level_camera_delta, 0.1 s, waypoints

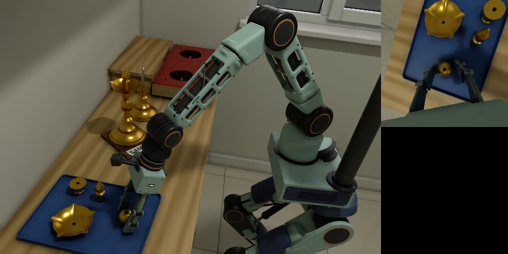R -111 709 590, -32 94 -13, -37 0 93, 61. Base. Camera 739, 5 57 82, 100 -9 0

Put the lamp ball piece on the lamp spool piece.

R499500502500500500460 B500501500
